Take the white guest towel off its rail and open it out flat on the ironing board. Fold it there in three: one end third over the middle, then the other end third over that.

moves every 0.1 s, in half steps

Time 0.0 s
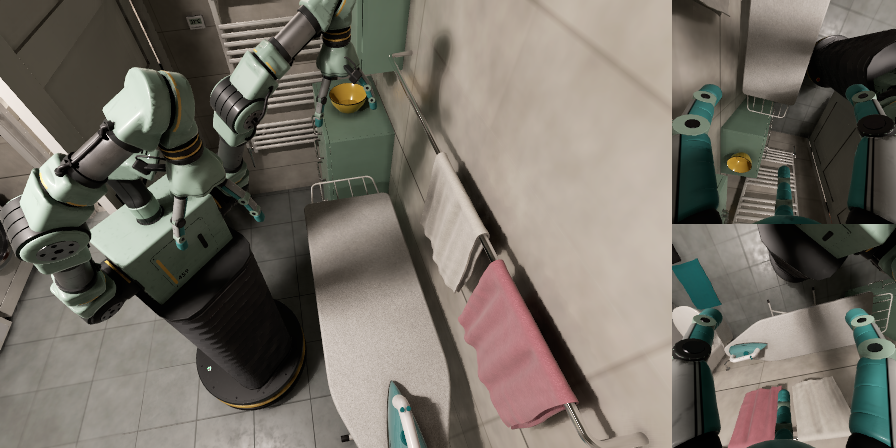C554 R438622353499600500558500581142t500418647i571541647m429541647e382600331 L495622437500600500442500419142t500582647i571459647m429459647e443601409

R496498499 L496498499t500499500i499501500m501500500
L496504499496502497500t500491500i492505500m508505500
L498514500493504493500t500488500i490506500m510506500
L502528500486506485500t500489500i490505500m510506500e508512467
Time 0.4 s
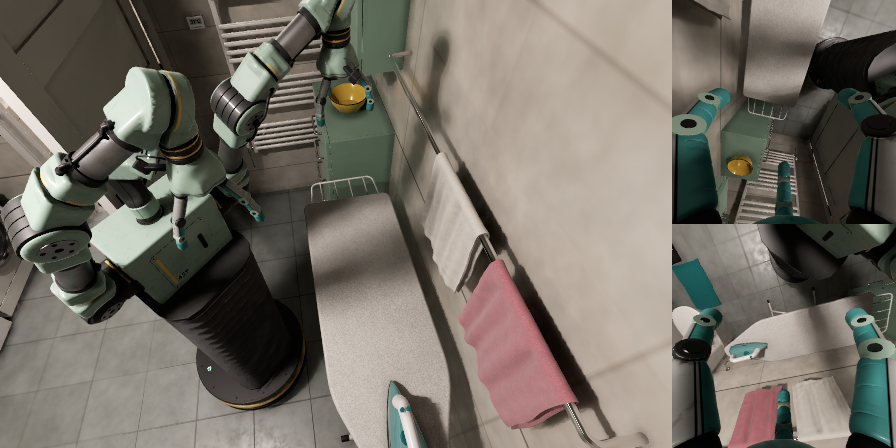C554 R438622353499600500558500581142t500418647i571541647m429541647e382600331 L496624437502600498441499419127t500572647i562464647m438464647e443602408

L508542499479506480500t500492500i490505500m509505500e509516461
R494500499 L513554498474508475500t500494500i490505500m510505500
L516560499471510470500t500495500i491506500m510505500
L520566500471510468500t500495500i491506500m509506500
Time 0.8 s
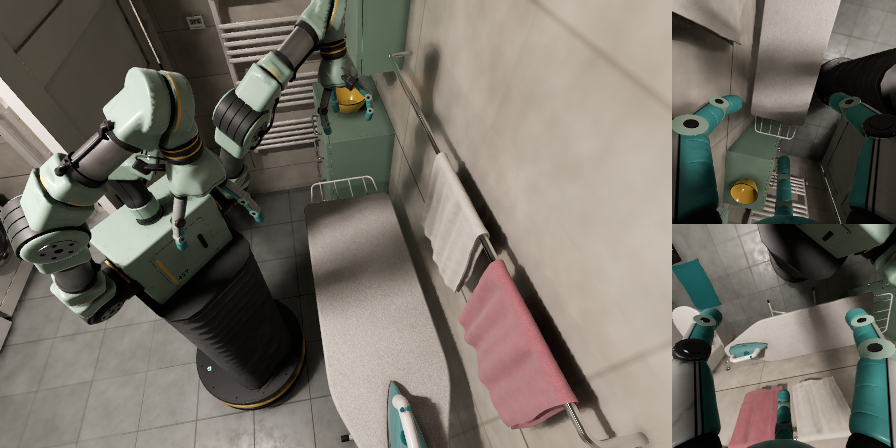C554 R438622353499600500558500581142t500418647i571541647m429541647e382600331 L499633436515597483437496423104t500563647i550471647m450470647e445604402

L524568500471510468500t500493500i490506500m509506500
L529572499471510468500t500492500i490506500m510506500
L533574498469512468500t500491500i490506500m510506500e536522492
L535576496469512470500t500492500i490506500m510506500e536520500
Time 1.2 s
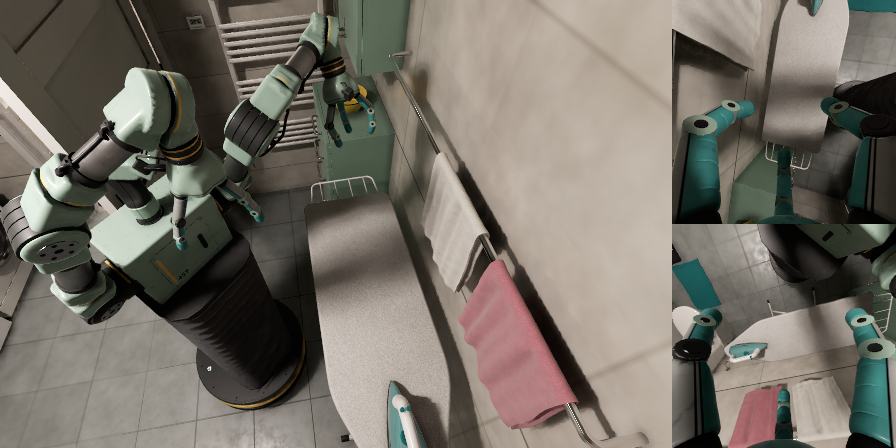C554 R438622353499600500558500581142t500418647i571541647m429541647e382600331 L505645436529589466431495428079t500553647i539478647m461478647e450608398

L535576496469512470500t500492500i489506500m511506500
L538580494469510470500t500491500i489506500m511506500
L540580495469510470500t500488500i490505500m510506500
L542584493469510470500t500488500i495503500m505503500
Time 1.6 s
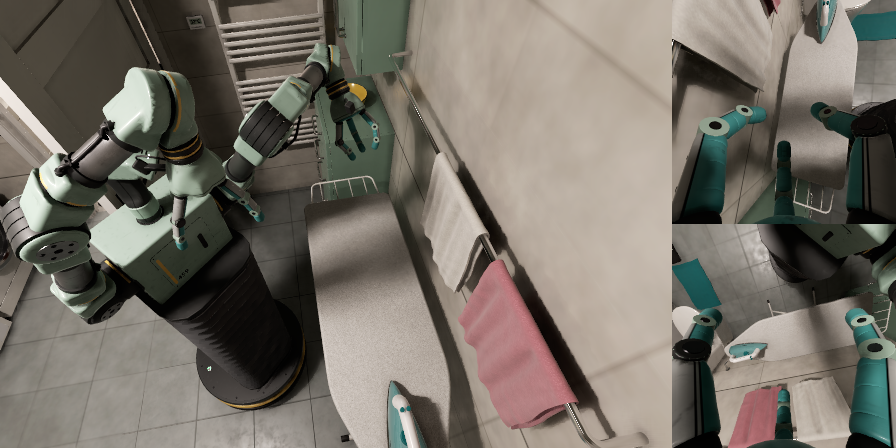C554 R438622353499600500558500581142t500418647i571541647m429541647e382600331 L512658434540576449426494433052t500540647i526485647m473485647e456611401

L542584493469508470500t500487500i497502500m503502500
L544588494469508470500t500496499i495503498m505503498
L548590492469508470500t500489496i484509493m516509493e561532556
L554592491469508470500t500496499i497502499m504502499e565538566
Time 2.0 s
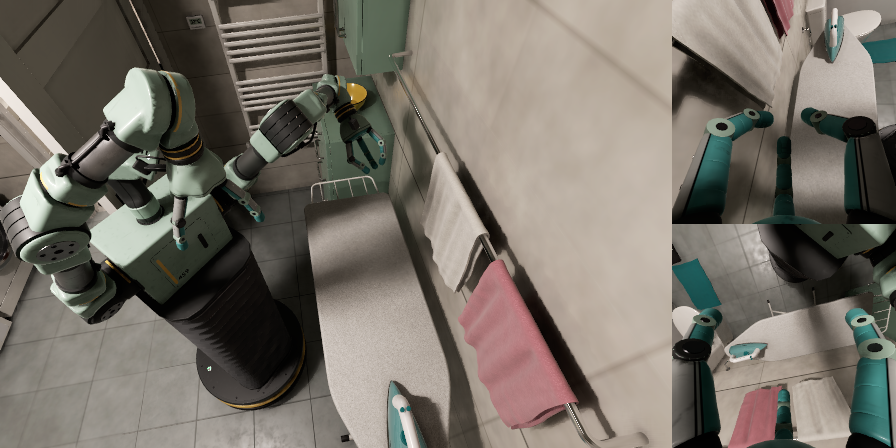C554 R438622353499600500558500581142t500418647i571541647m429541647e382600331 L520672433548558434422495438028t500528645i516491643m483491643e465615408

L559594488469508470500t500489497i491505496m509505496
L561596486469508470500t500501502i509495503m492495503
L566596485468508472500
L568596484468508472500
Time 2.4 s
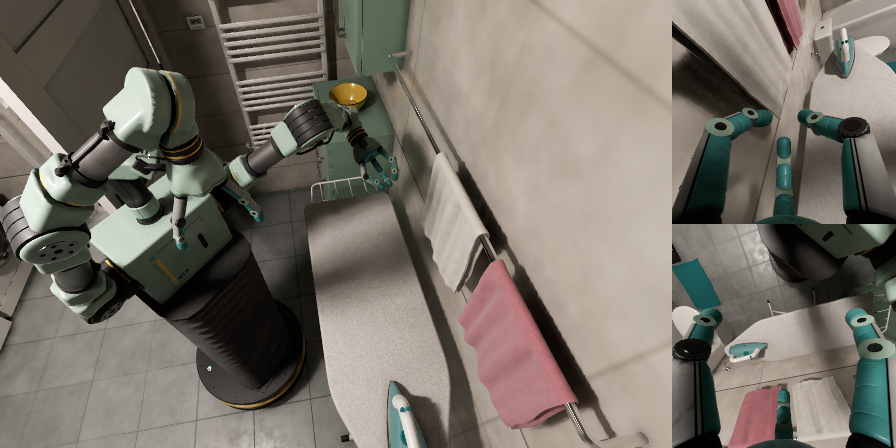C554 R438622353499600500558500581142t500418647i571541647m429541647e382600331 L531687430552537423418497443036t500527646i522487646m478487646e477623420

L572596484468506472500
L570594484470506472500m498499501
L570590484472506475500
L561580486476506477500
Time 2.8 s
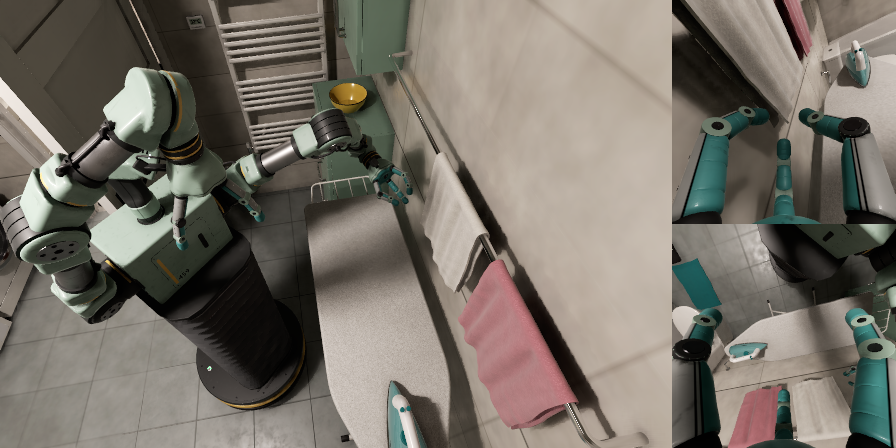C554 R438622353499600500558500581142t500418647i571541647m429541647e381600331 L543703427553515416415500447040t500528647i524486646m476486647e488639433

L551566489479504482500
L534544492486502487500
hold
hold
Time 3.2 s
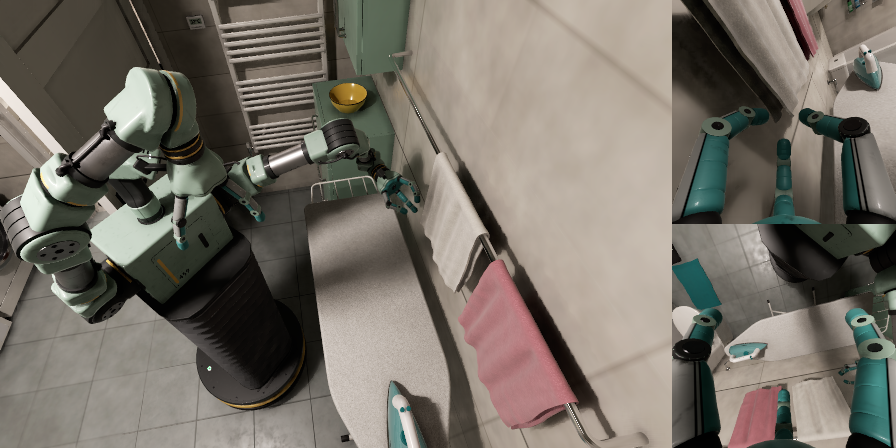C554 R438622353499600500558500581142t500418647i571541647m429541647e381600330 L549710426552505415415502448040t500528647i524486646m476486647e493651439

hold
L496496499
hold
L500498498
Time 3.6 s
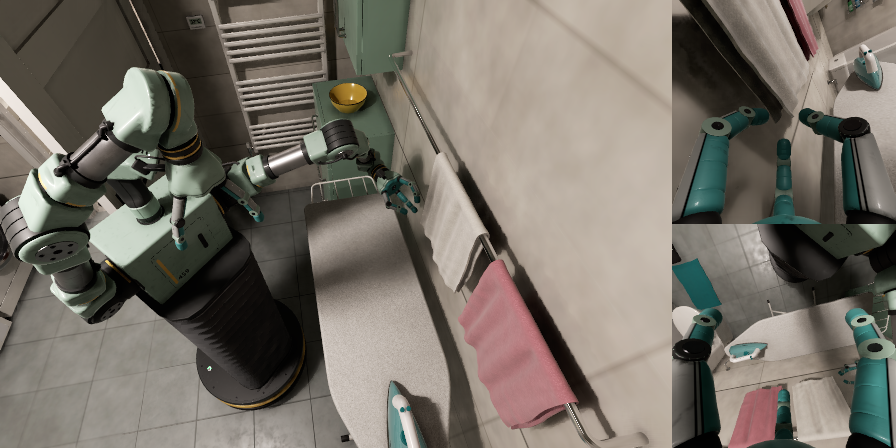C554 R437622353499600500558500581142t500418647i571541647m429541647e381600331 L549710426552505415415502448040t500528647i524486646m476486647e493651439

L505498493
L513498486
L520498477
L526498468
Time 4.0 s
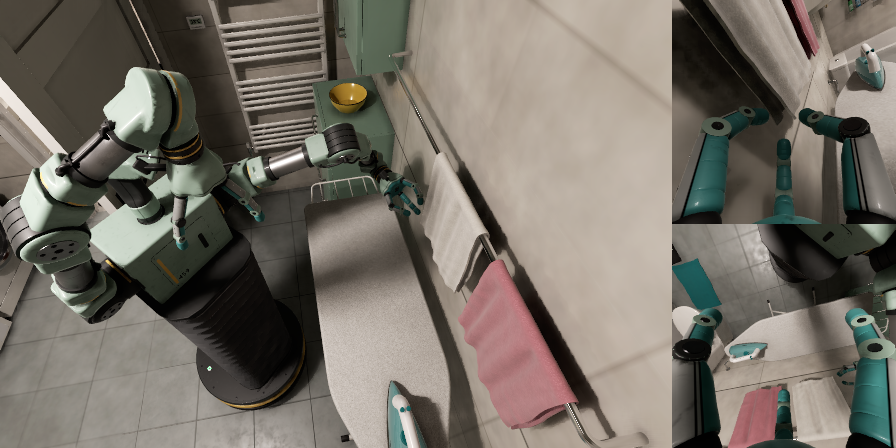C554 R438622353499600500558500581142t500418647i571541647m429541647e381600331 L552710424552505415415502448040t500528647i524486646m476486647e494653437

L529498461
L526498454
L519498451
L511496449
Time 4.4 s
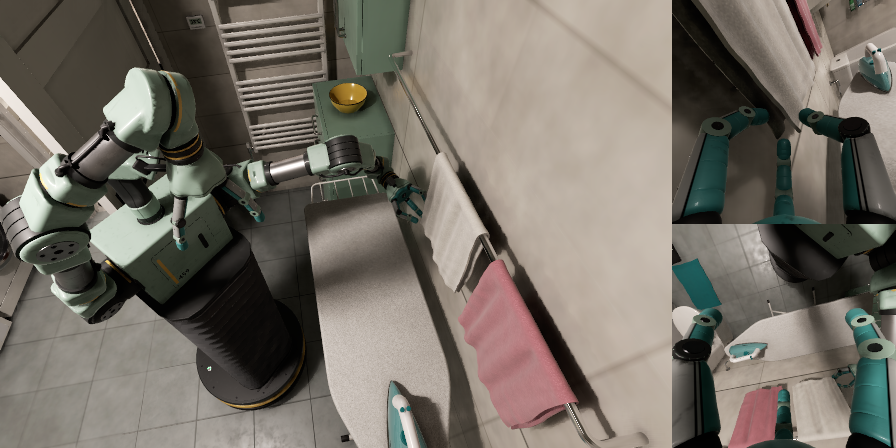C554 R438622353499600500558500581142t500418647i571541647m429541647e381600331 L557710416552505415415502448040t500528647i524486646m476486647e495656429

L505496448
L499494451
L495494457
L492496466
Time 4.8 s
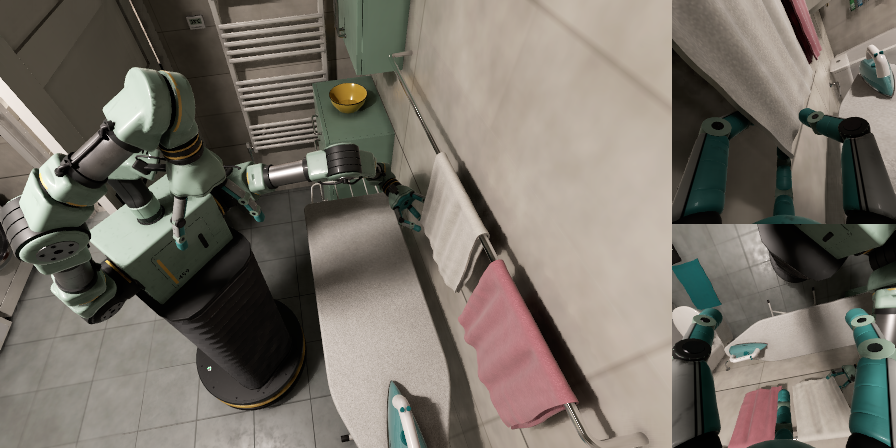C554 R438622353499600500558500581142t500418647i571541647m429541647e381600331 L557710409552505415415502448040t500528647i524486646m476486647e495656422

L494498479
hold
hold
hold
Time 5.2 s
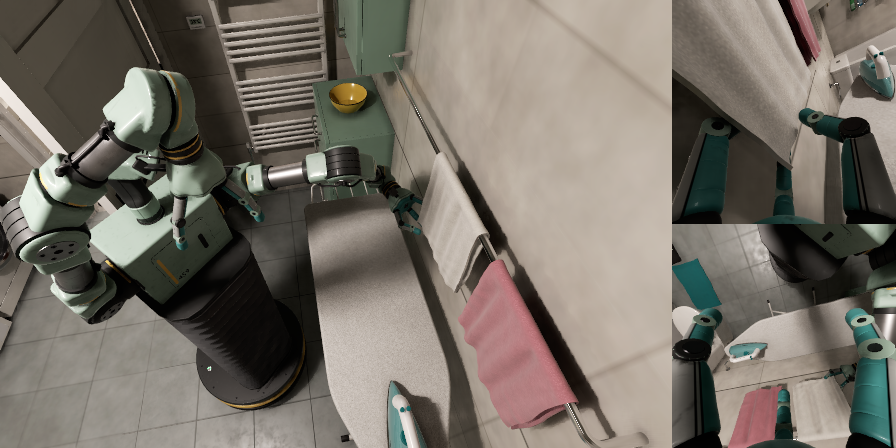C554 R438622353499600500558500581142t500418647i571541647m429541647e381600331 L557710407552505415415502448040t500528647i524486646m476486647e495656419

hold
hold
L496494499
L494492499
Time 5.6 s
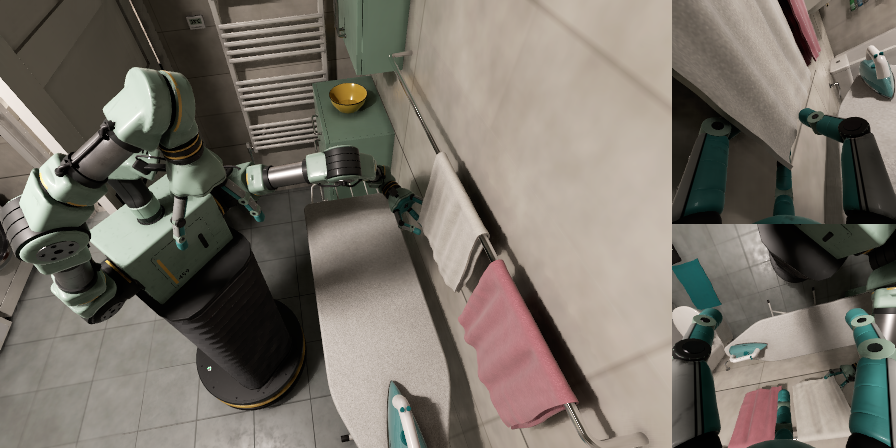C554 R438622353499600500558500581142t500418647i571541647m429541647e381600331 L557710407552505415415502448040t500528647i524486646m476486647e495656419

L492492501
L492492501
L494494501
hold
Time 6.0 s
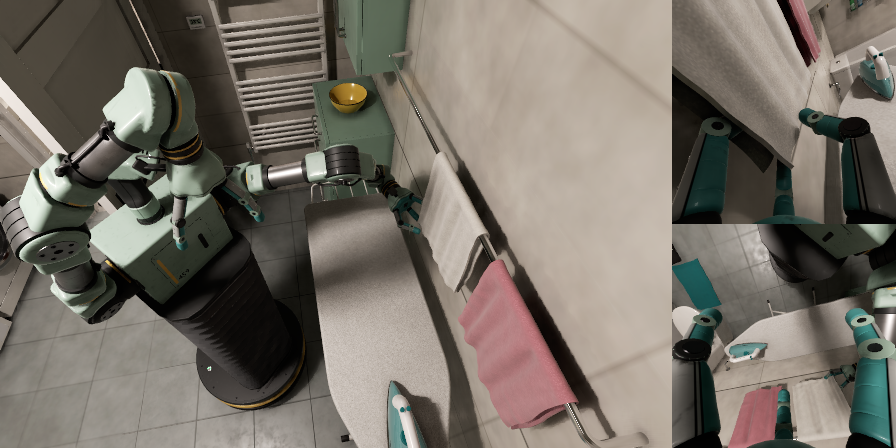C554 R438622353499600500558500581142t500418647i571541647m429541647e381600331 L557710407552505415415502448040t500528647i524486646m476486647e495655419

hold
hold
hold
hold
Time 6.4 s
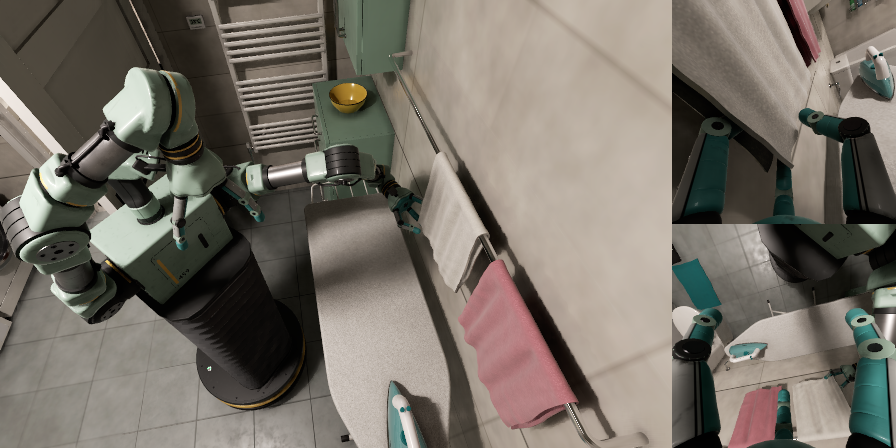C554 R438622353499600500558500581142t500418647i571541647m429541647e381600331 L557710407552505415415502448040t500528647i524486646m476486647e495655419

hold
hold
hold
hold
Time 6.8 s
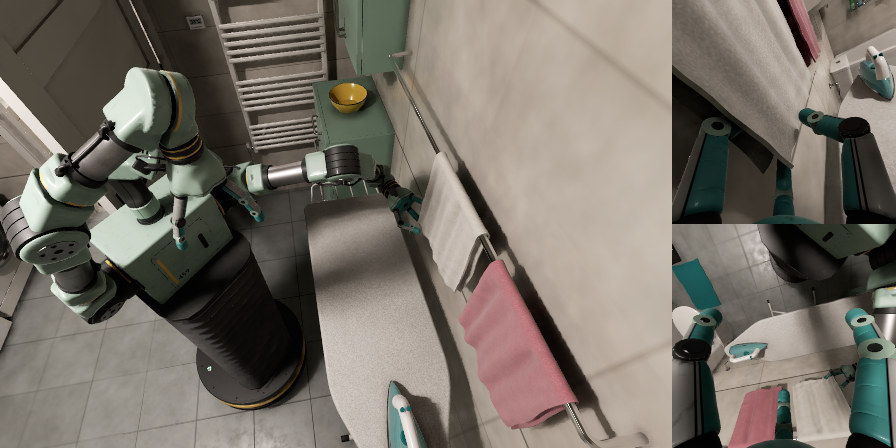C554 R438622353499600500558500581142t500418647i571541647m429541647e381600331 L557710407552505415415502448040t500528647i524486646m476486647e495655419

hold
hold
hold
hold
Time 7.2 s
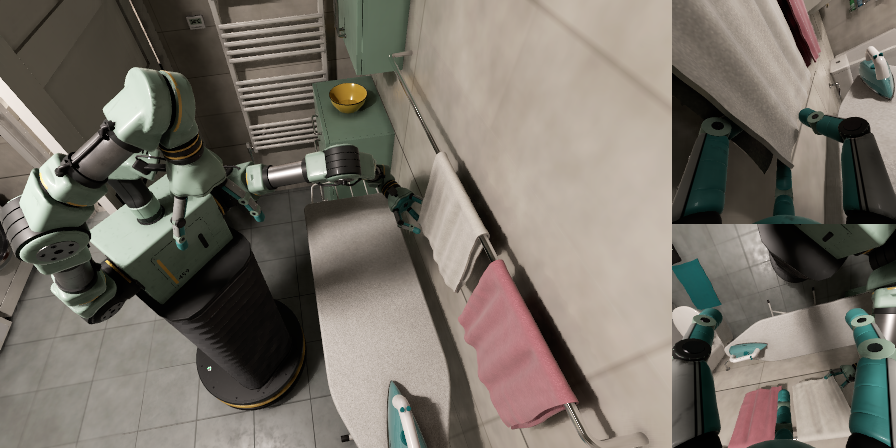C554 R438622353499600500558500581142t500418647i571541647m429541647e381600331 L557710407552505415415502448040t500528647i524486646m476486647e495655419

hold
hold
hold
hold
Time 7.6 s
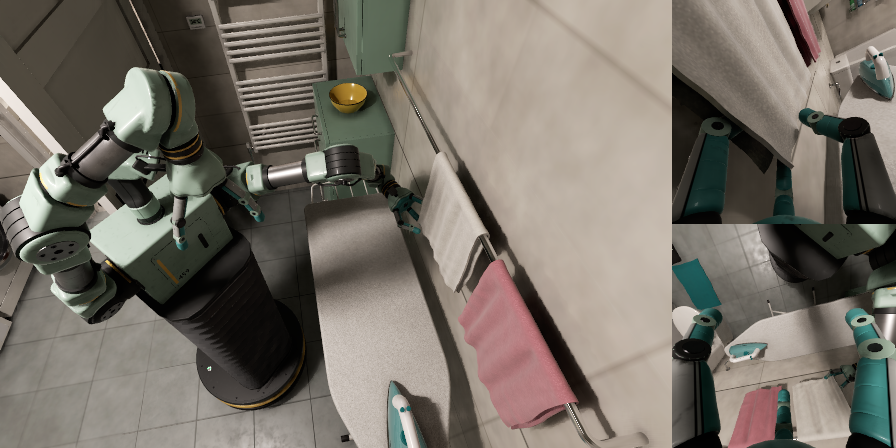C554 R438622353499600500558500581142t500418647i571541647m429541647e381600331 L557710407552505415415502448040t500528647i524486646m476486647e495655419

hold
hold
hold
hold
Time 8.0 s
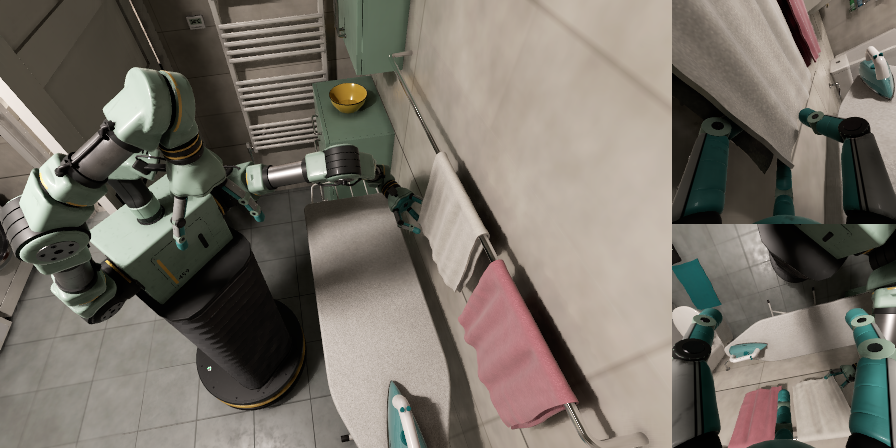C554 R438622353499600500558500581142t500418647i571541647m429541647e381600331 L557710407552505415415502448040t500528647i524486646m476486647e495655419

hold
hold
hold
hold
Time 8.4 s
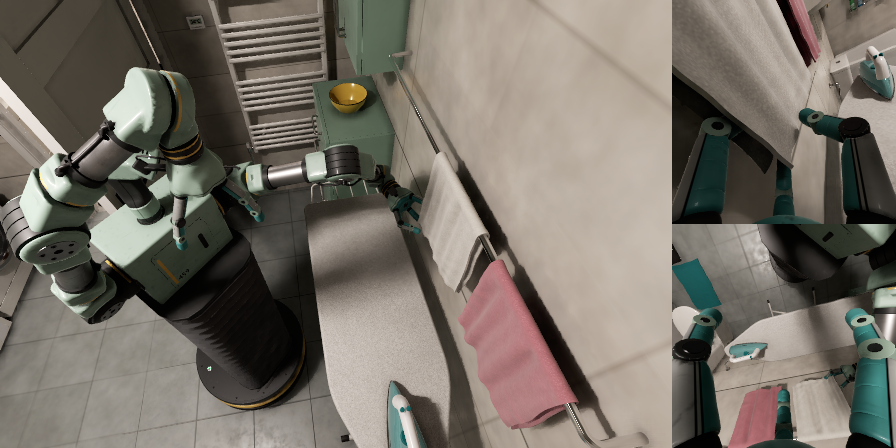C554 R438622353499600500558500581142t500418647i571541647m429541647e381600331 L557710407552505415415502448040t500528647i524486646m476486647e495655419

hold
hold
hold
hold
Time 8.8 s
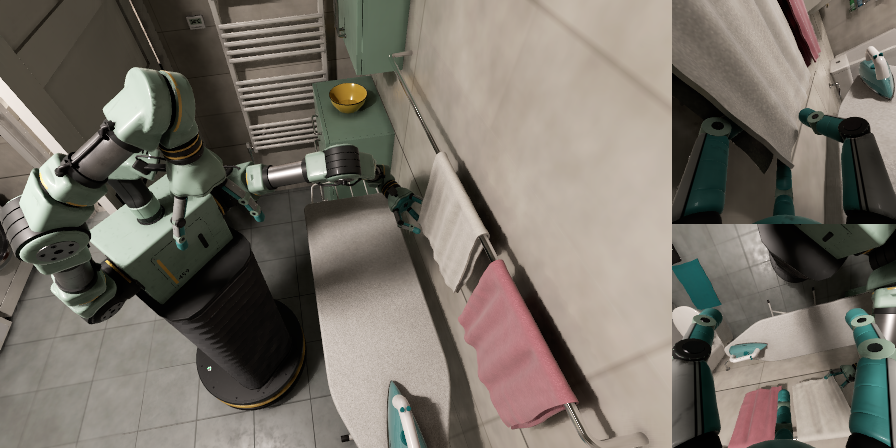C554 R438622353499600500558500581142t500418647i571541647m429541647e381600331 L557710407552505415415502448040t500528647i524486646m476486647e495655419

hold
hold
hold
hold
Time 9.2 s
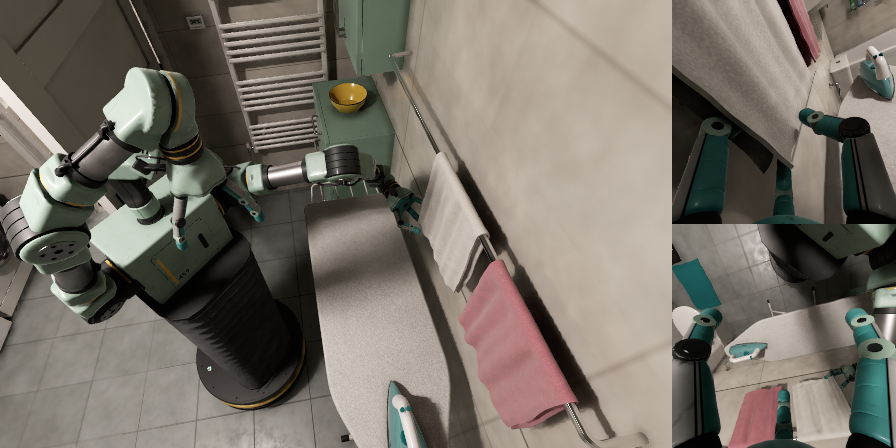C554 R438622353499600500558500581142t500418647i571541647m429541647e381600331 L557710407552505415415502448040t500528647i524486646m476486647e495655419

hold
hold
hold
hold
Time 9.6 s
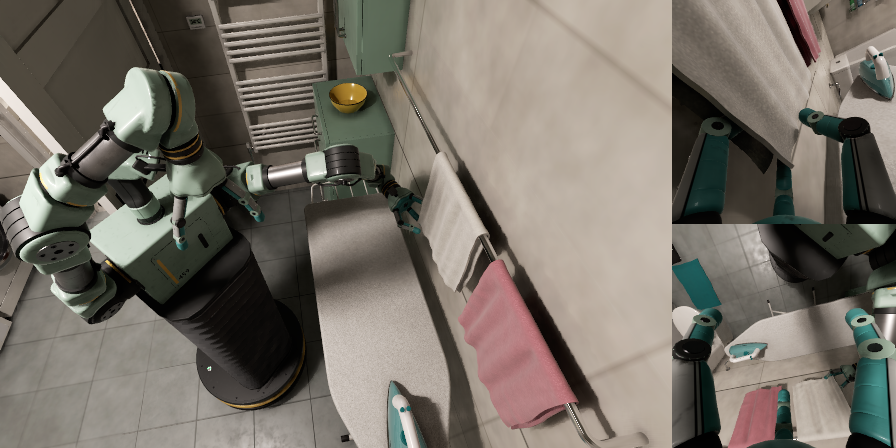C554 R438622353499600500558500581142t500418647i571541647m429541647e381600331 L557710407552505415415502448040t500528647i524486646m476486647e495655419

hold
hold
hold
hold
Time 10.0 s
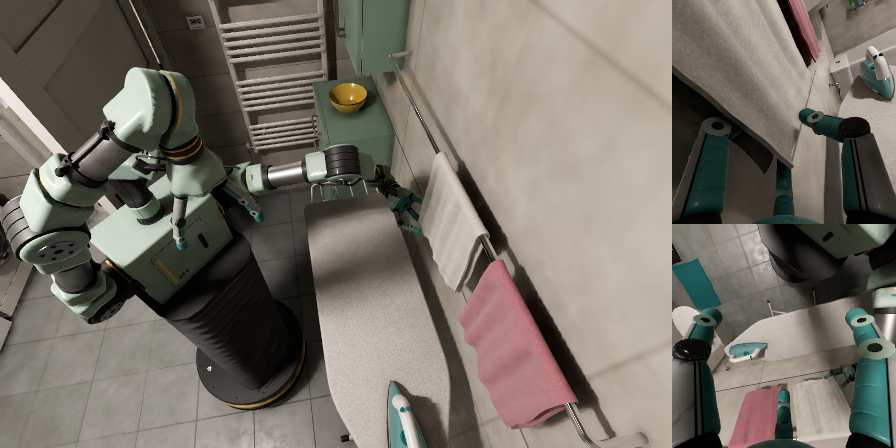C554 R438622353499600500558500581142t500418647i571541647m429541647e381600331 L557710407552505415415502448040t500528647i524486646m476486647e495655419

Lt500497500i499501501m502502500
Lt500495500i497502501m505503500
Lt500495500i496502500
Lt500495500i495503500m505503500
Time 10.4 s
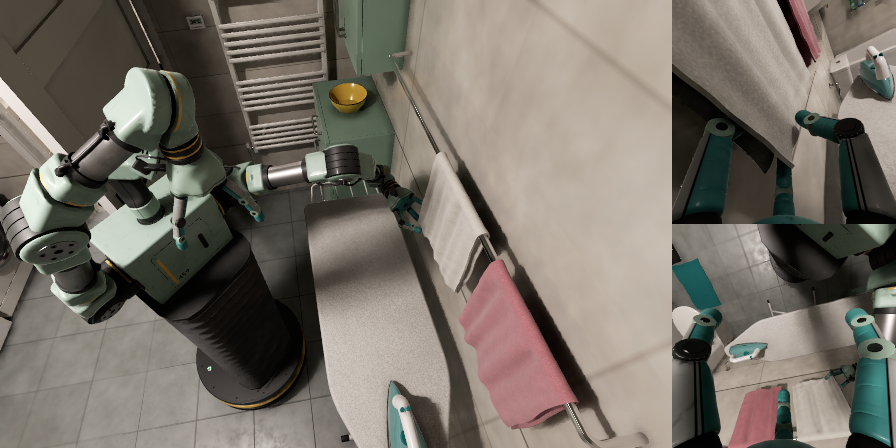C554 R438622353499600500558500581142t500418647i571541647m429541647e381600331 L557710407552505415415502448031t500523647i522488647m480488647e495655419

Lt500495500i495503500m505503500
Lt500495500i495503500m505503500
Lt500495500i495503500m505503500
Lt500495500i495503500m505503500
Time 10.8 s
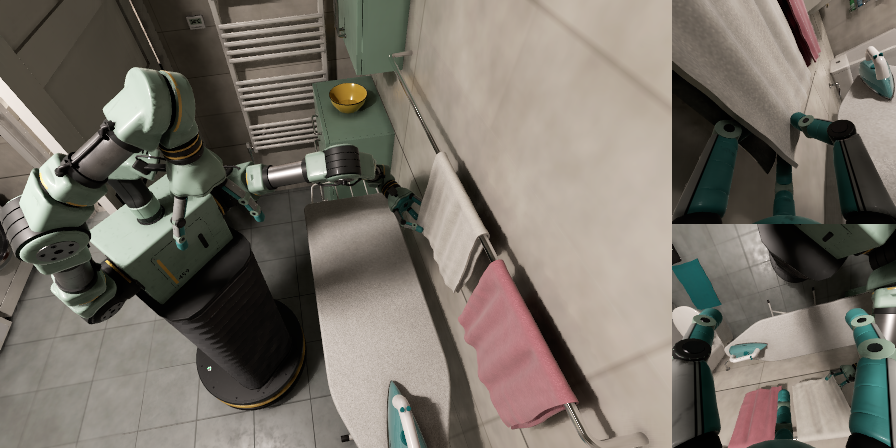C554 R438622353499600500558500581142t500418647i571541647m429541647e381600331 L557710407552505415415502448018t500516647i516491647m486492647e495655419

Lt500495500i495503500m505503500
Lt500495500i495503500m505503500
Lt500495500i495503500m505503500
Lt500495500i495503500m506503500
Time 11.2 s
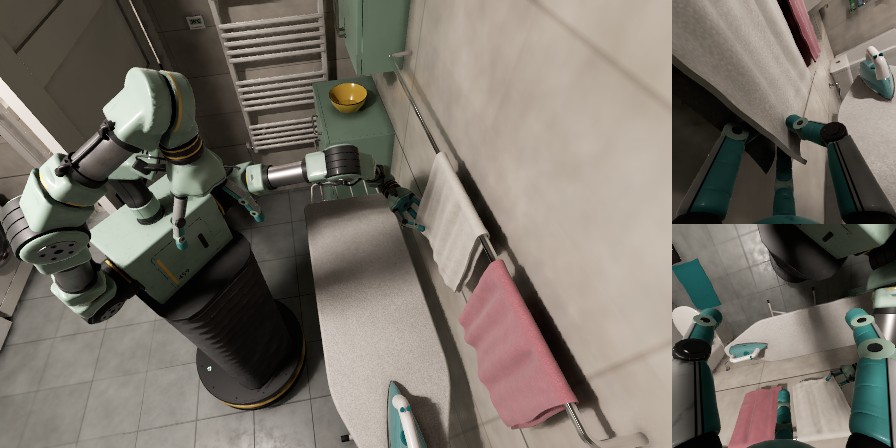C554 R438622353499600500558500581142t500418647i571541647m429541647e381600331 L557710407552505415415502448006t500511647i510494647m491495648e495655419

Lt500495500i494503499m506503499
Lt500493499i494504499m507504499
Lt500496499i493504499m504503498
Lt500496498i496503498m505504497
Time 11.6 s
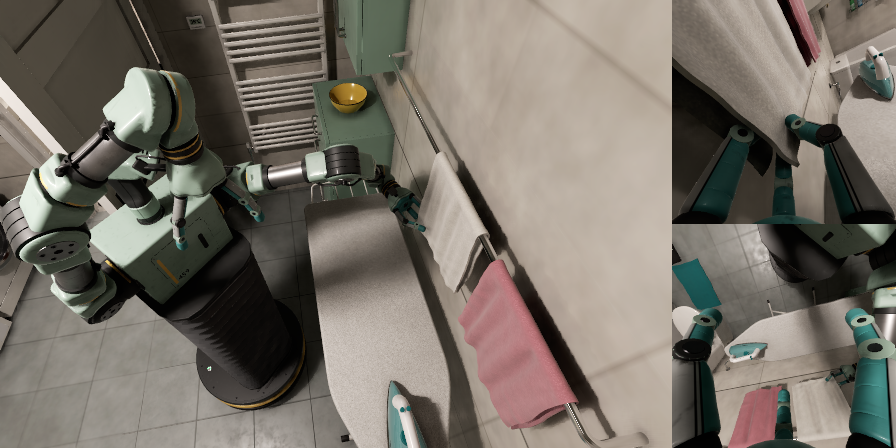C554 R438622353499600500558500581142t500418647i571541647m429541647e381600331 L557710407552505415415502448004t500510649i508495649m492494649e495655419

Lt500486493i485509491m516510490
Lt500477486i474515479m527517479
Lt500469479i465520468m536522467
hold
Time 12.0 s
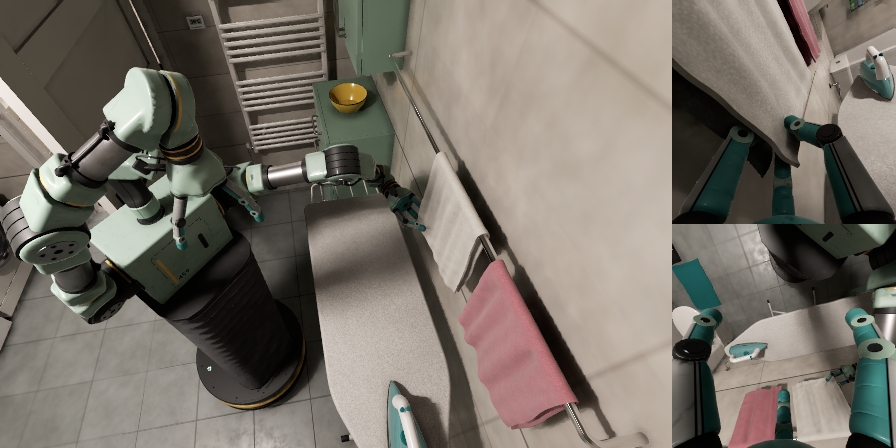C554 R438622353499600500558500581142t500418647i571541647m429541647e381600331 L557710407552505415415502448000t500508648i506494648m495494648e495655419

Li467521469
Lm533522469
hold
hold
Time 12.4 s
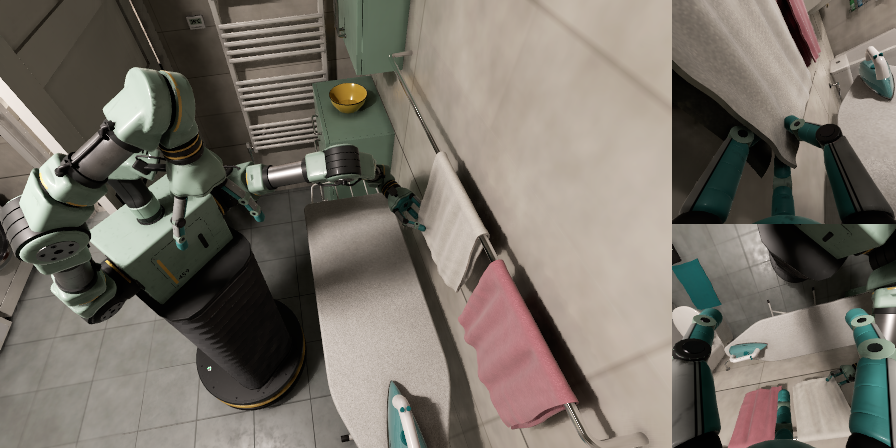C554 R438622353499600500558500581142t500418647i571541647m429541647e381600331 L557710407552505415415502448000t500508647i506494648m495494648e495655419

hold
L480492498
L462484497502500500500
L440474495504498501500
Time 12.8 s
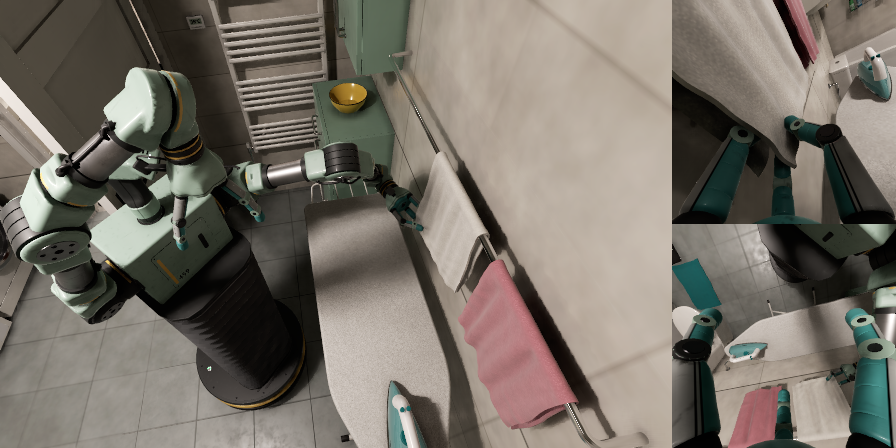C554 R438622353499600500558500581142t500418647i571541647m429541647e381600331 L554709407553506415415502447000t500508647i506494648m495494648e494653420

L424464495508498501500
L412456495508498499500
L405452495508498499500
L403448499508498499500
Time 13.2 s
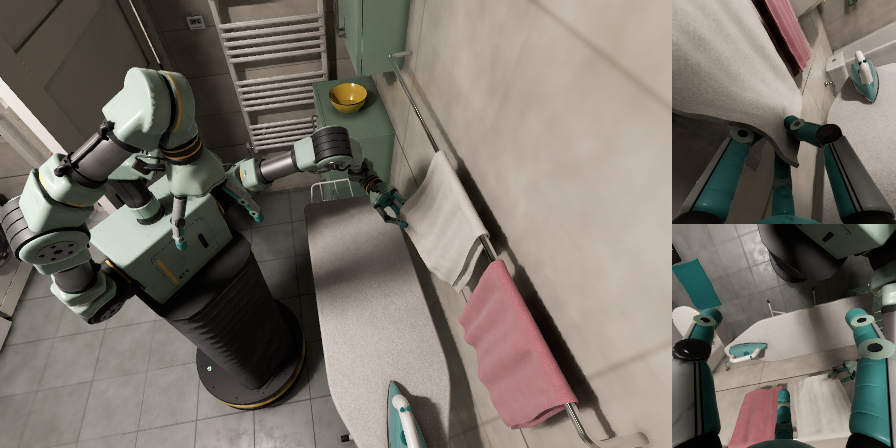C554 R437622353499600500558500581142t500418647i571541647m429541647e381600331 L540703406554509417416504446000t500508647i506494648m495494648e489641419

L404444501510498502500
L408438506510498502500
L413432511510496502500
L418426516510496500500
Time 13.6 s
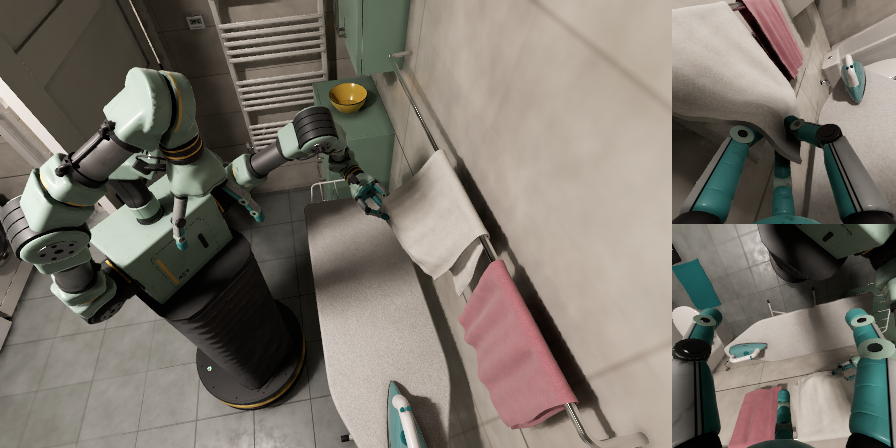C554 R438622353499600500558500581142t500418647i571541647m429541647e382600331 L526693407556514419417506444000t500508647i506494648m495494648e480627419

L423424521510494500500
L429420524508494499500
L432418527508492499500
L436416527508492499500
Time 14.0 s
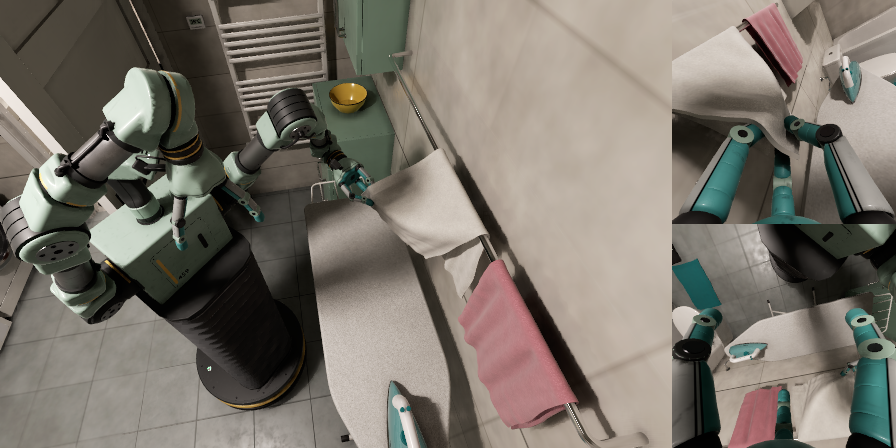C554 R438622353499600500558500581142t500418647i571541647m429541647e382600331 L515681411559519422420510441000t500508647i506494648m495494648e468615418

L439414526508492499500
L443412524508490499500e410446470
L445410525509490497500
L447408525509490497500
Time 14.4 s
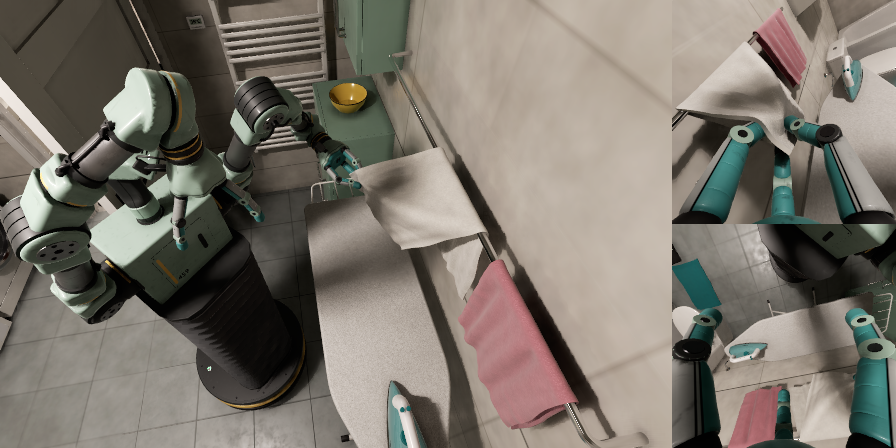C554 R438622353499600500558500581142t500418647i571541647m429541647e382600331 L507668416564522426423513437000t500508647i506494648m495494648e453605414

L449408525509490497500
L453408524508490499500
L458412521506492499500
R496498499 L464422518506494499500
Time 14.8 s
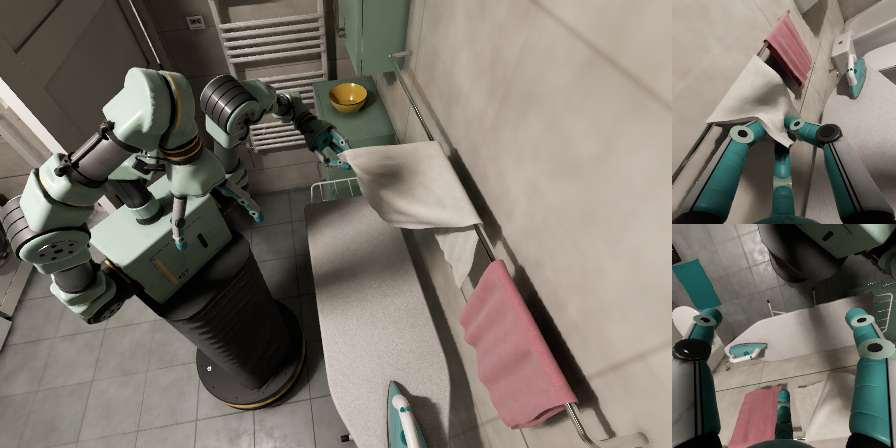C554 R437622353499600500558500581142t500418647i571541647m429541647e382600331 L500654420567525431426516434000t500508647i506494648m495494648e439600407

L471438515504494499500
L480458511
hold
L494490501500500498500
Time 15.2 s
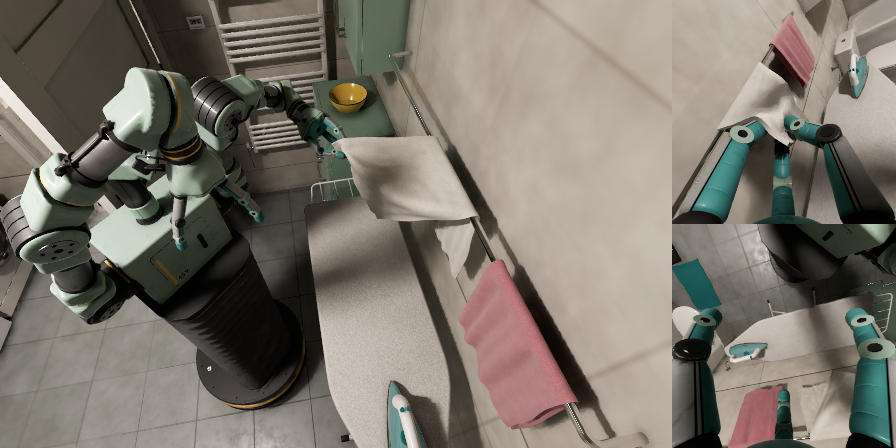C554 R438622353499600500558500581142t500418647i571541647m429541647e382600331 L497647422569526433428517433000t500508647i506494648m495494648e433599404

hold
hold
hold
hold
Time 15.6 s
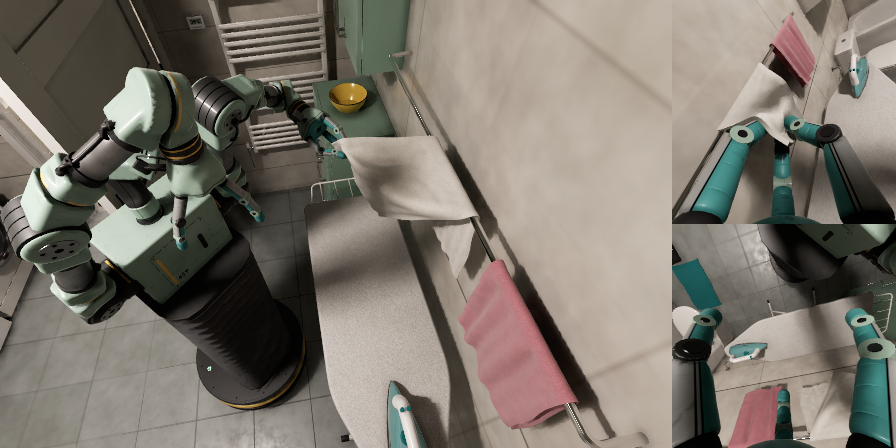C554 R438622353499600500558500581142t500418647i571541647m429541647e382600331 L497647422569526432428518433000t500508647i506494648m495494648e432599404

hold
hold
hold
hold
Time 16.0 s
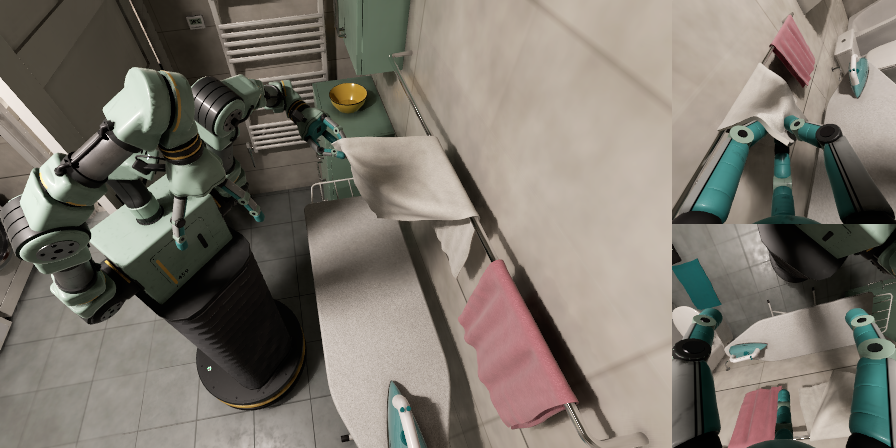C554 R438622353499600500558500581142t500418647i571541647m429541647e382600331 L497647421569526432428518433000t500508647i506494648m495494648e432599404

hold
hold
hold
hold
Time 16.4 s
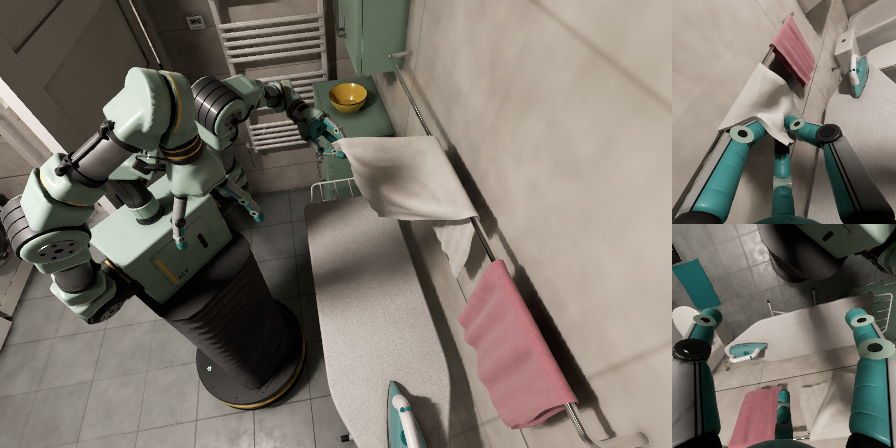C554 R438622353499600500558500581142t500418647i571541647m429541647e382600331 L497647421569526432428518433000t500508647i506494648m495494648e432599404

hold
hold
hold
hold
